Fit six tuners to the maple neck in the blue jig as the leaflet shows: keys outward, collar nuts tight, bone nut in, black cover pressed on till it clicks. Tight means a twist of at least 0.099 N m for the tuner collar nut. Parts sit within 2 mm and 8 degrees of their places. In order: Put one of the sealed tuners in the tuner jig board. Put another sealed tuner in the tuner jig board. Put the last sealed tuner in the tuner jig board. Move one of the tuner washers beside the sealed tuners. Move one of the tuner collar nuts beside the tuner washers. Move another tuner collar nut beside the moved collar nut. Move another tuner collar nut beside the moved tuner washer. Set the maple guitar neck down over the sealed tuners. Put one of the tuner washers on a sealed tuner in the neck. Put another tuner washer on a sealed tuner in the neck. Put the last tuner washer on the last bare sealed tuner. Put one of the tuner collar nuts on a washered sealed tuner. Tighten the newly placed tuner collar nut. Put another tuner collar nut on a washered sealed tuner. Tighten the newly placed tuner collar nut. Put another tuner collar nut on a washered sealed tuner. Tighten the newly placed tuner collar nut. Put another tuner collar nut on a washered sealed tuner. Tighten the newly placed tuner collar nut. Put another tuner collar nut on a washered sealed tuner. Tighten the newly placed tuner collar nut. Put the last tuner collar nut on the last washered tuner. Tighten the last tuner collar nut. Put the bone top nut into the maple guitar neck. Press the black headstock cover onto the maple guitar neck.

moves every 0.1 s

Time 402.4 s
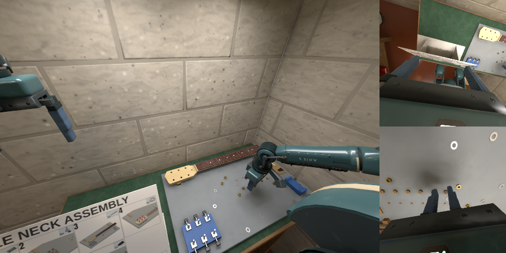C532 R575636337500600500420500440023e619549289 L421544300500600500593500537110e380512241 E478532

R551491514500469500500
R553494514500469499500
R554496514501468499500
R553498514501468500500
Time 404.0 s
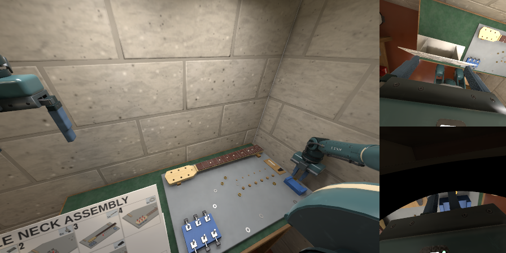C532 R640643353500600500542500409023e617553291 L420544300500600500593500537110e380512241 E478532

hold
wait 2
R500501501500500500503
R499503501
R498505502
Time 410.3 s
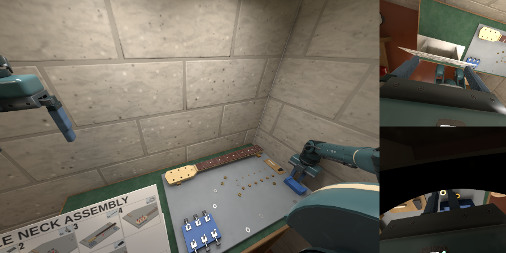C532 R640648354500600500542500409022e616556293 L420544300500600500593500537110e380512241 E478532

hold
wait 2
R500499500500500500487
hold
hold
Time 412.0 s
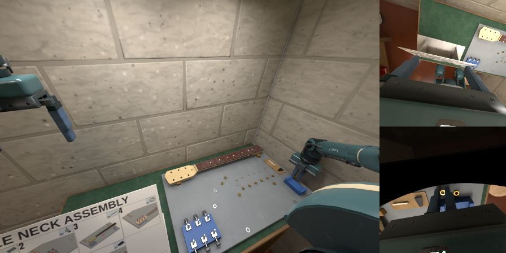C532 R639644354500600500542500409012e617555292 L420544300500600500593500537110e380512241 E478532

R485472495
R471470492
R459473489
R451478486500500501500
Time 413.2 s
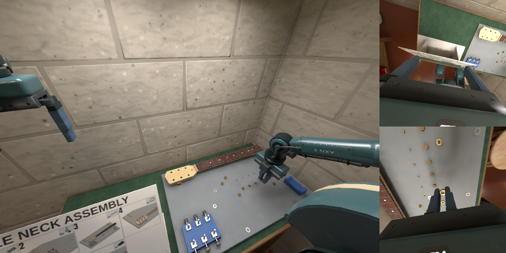C532 R581628338501600501542500409012e622543283 L420544300500600500593500537110e380512241 E478532

R447509485
R448513485499500501500
R451517487
R458522488
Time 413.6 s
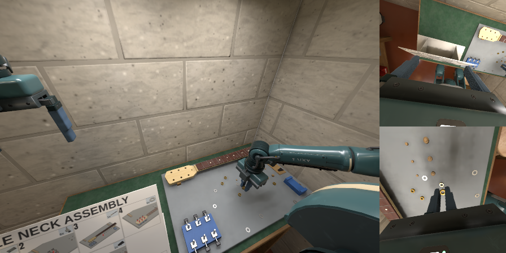C532 R560635333500600500542500409012e617552291 L420544300500600500593500537110e380512241 E478532

R466524490e484521520
R477524493
R486523497
R494519498
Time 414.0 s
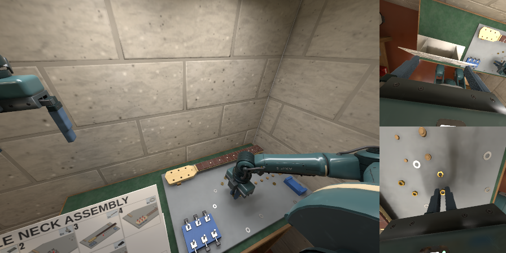C532 R551645331500600500542500409012e612560298 L421545300500600500593500537110e380512241 E478532

R498513499
hold
hold
R500500500
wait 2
R500502500
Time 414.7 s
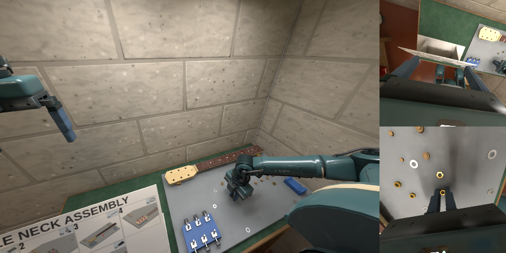C532 R551647331500600500542500409012e611562298 L420544300500600500593500537110e380512241 E478532

R500503500
R500504500
R500504500
R500504500
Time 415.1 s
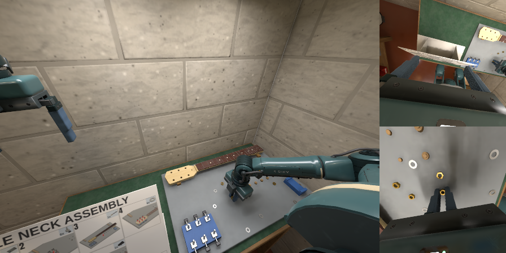C532 R551649331500600500542500409012e611563298 L420544300500600500593500537110e380512241 E478532

R500504500
R500500500
hold
hold
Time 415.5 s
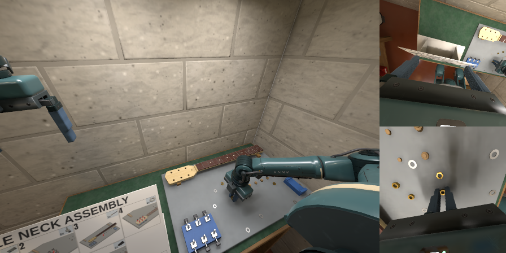C532 R551649331500600500542500409012e611563298 L421545300500600500593500537110e380512241 E478532

hold
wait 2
R500500500500500500514
R500500500500500500511
hold
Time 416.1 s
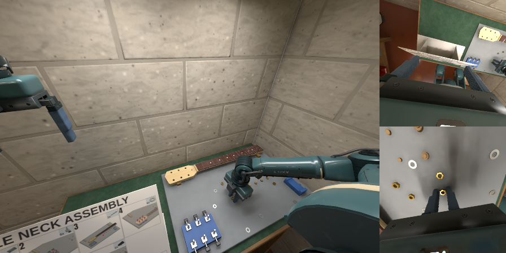C532 R551649331500600500542500409023e611563298 L420544300500600500593500537110e380512241 E478532

hold
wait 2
R500494500
R502487501
R511479502
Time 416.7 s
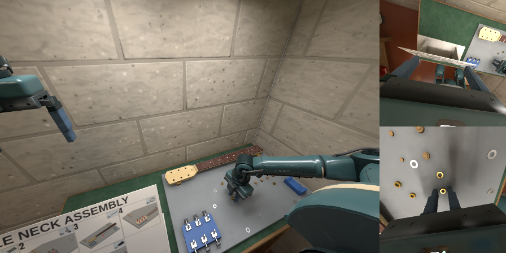C532 R551646331500600500542500409023e611561298 L420544300500600500593500537110e380512241 E478532

R521476504500501500500
R535477506
R545481508500501500500
R553485509500502500500
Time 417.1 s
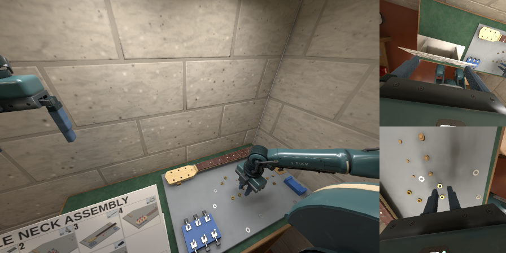C532 R564637333500600500541500409023e618551290 L420544300500600500593500537110e380512241 E478532

R556489510
R557492510500502500500
R556494510
R557496510500502499500
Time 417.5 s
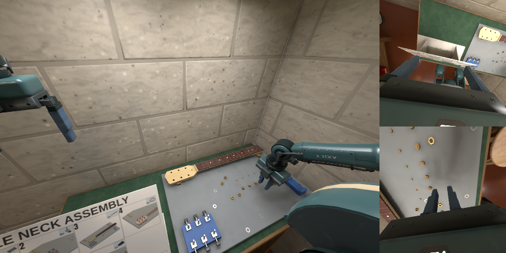C532 R588633336499600500539500408023e622541281 L420544300500600500593500537110e380512241 E478532

R557498510500502499500
R557500510500502499500
R558501510
R557503510500502500500
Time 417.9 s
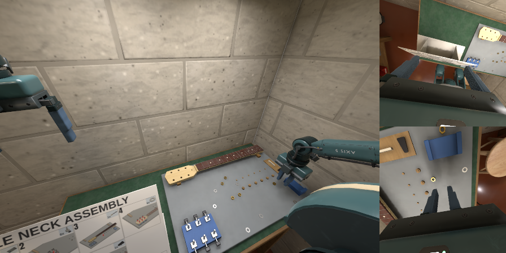C532 R611632340500600500537500407023e623538278 L420544300500600500593500537110e380512241 E478532

R555505510
R549507509500501499500
R543508508500501499500
R535510506500501499500
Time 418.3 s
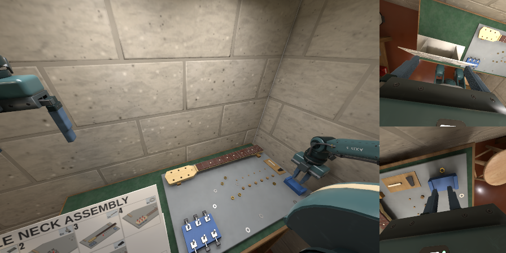C532 R632634344499600500535500406023e623541280 L420544300500600500593500537110e380512241 E478532

R526512504
R515511502
R508509501
R502506501
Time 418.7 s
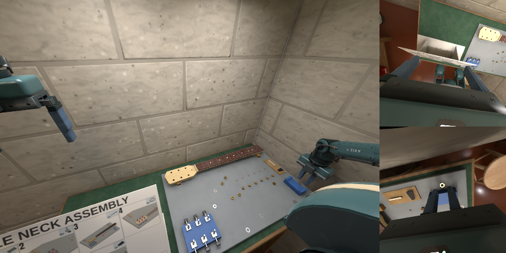C532 R639639345500600500534500406023e621545284 L420544300500600500593500537110e380512241 E478532

hold
hold
hold
R500502501500500500503
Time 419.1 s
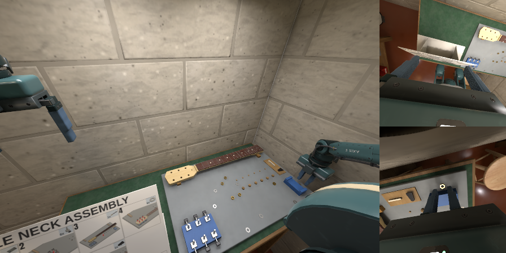C532 R640639345500600500534500406023e621545284 L420544300500600500593500537110e380512241 E478532

R500505502
R500509501500500500496
R500511500
R500511500
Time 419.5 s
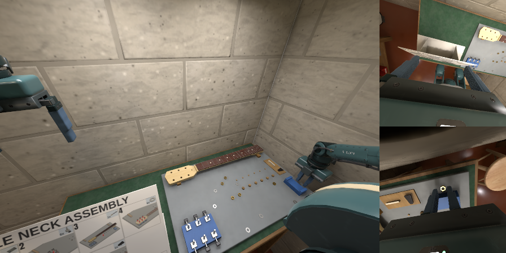C532 R640643345500600500534500406022e621547285 L420544300500600500593500537110e380512241 E478532

R500510500
hold
hold
hold
R500500500
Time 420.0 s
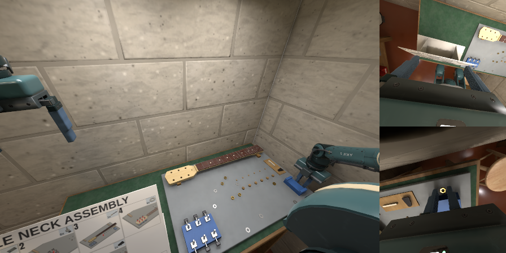C532 R640645345500600500534500406022e620549286 L420544300500600500593500537110e380512241 E478532

R500502501
R500505501
R499506500
R499506500
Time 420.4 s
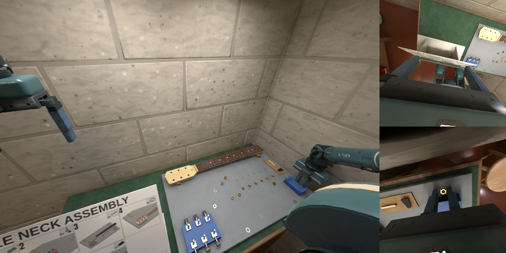C532 R640647345500600500534500406022e620550287 L420544300500600500593500537110e380512241 E478532

R500506500
R500506500
R500506500
R500500500
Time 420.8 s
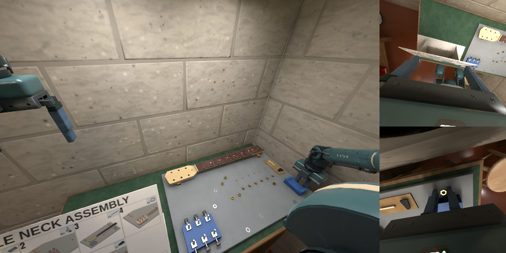C533 R641649345500600500534500406022e621552287 L422545298500600500593500538110e382513239 E478532

hold
hold
hold
hold
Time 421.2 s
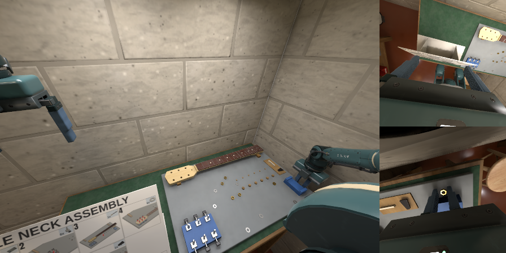C532 R639648346500600500534500406022e620551287 L420544300500600500593500537110e380512241 E478532

hold
R501499499
R501499499500500500487
R500499500
hold
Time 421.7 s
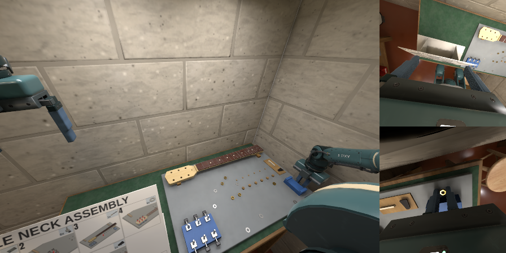C532 R640648345500600500534500406014e620550287 L420544300500600500593500537110e380512241 E478532

hold
R500500500
hold
R500500500500500500490
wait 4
R500500500500500500515
R500500500500500500509
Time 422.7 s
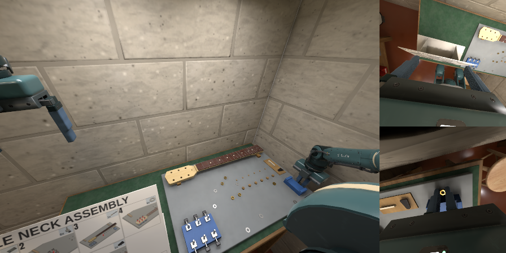C532 R640648345500600500534500406015e620550287 L420544300500600500593500537110e380512241 E478532

hold
hold
hold
hold
R500496500
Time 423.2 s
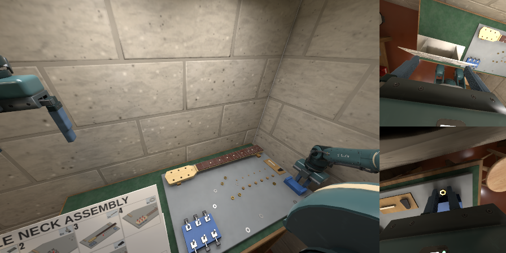C532 R639648345500600500534500406022e620550287 L420544300500600500593500537110e380512241 E478532

R500490500
R500483500
R500480500500500500505
R501482499
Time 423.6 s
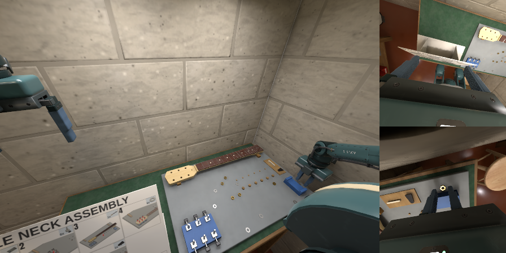C532 R640641345500600500534500406027e621547285 L420544300500600500593500537110e380512241 E478532

R500487499500501500497
R500496499
R500503500
hold
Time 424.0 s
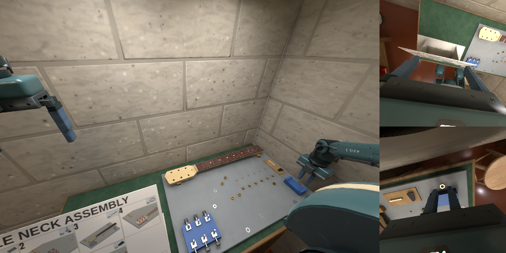C532 R640639345500600500533500406024e621545284 L420544300500600500593500537110e380512241 E478532

R500502500
hold
hold
R499503501500499500503
R499505502
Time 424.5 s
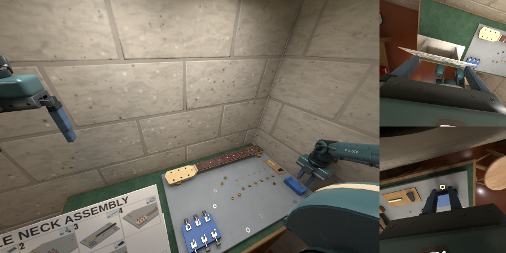C532 R639640345500600500534500406027e621546284 L420544300500600500593500537110e380512241 E478532

R499508501500500500495
R500510500
R500511500
R500510500
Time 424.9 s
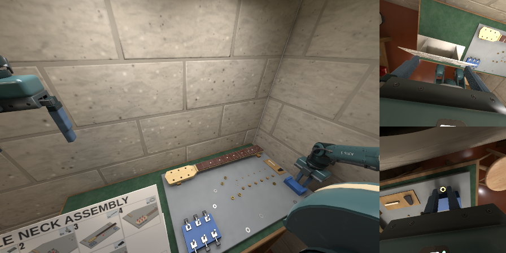C532 R639644346500600500534500406022e621548286 L420544300500600500593500537110e380512241 E478532

R500506500
hold
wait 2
R500501500
R500503500
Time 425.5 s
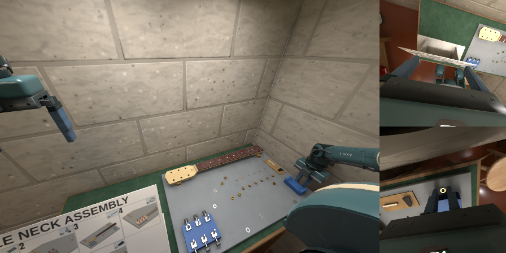C532 R639645345500600500534500406022e620549286 L420544300500600500593500537110e380512241 E478532

R500505500
R500506500
R500506500
R500506500
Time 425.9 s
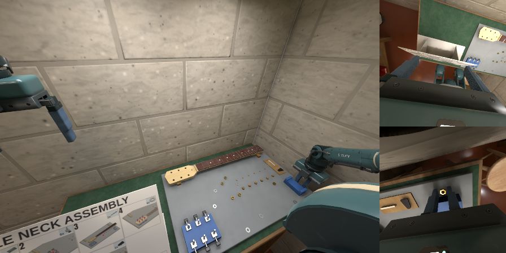C532 R639648345500600500534500406022e620550287 L420544300500600500593500537110e380512241 E478532

R500506500
R500500500
hold
hold
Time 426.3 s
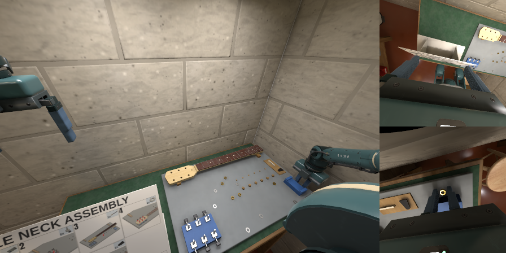C532 R639648345500600500534500406022e620550287 L421545300500600500593500537110e380512241 E478532

hold
hold
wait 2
R500499500500500500487
hold
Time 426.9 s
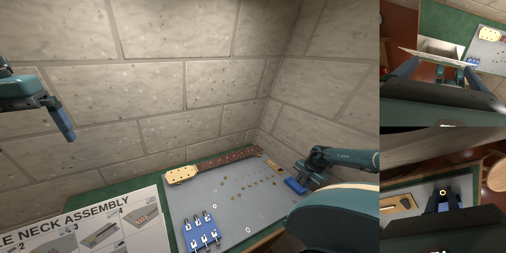C532 R639648345500600500534500406015e620550287 L420544300500600500593500537110e380512241 E478532

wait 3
R500500500500500500494
hold
hold
R500493500
R500485500
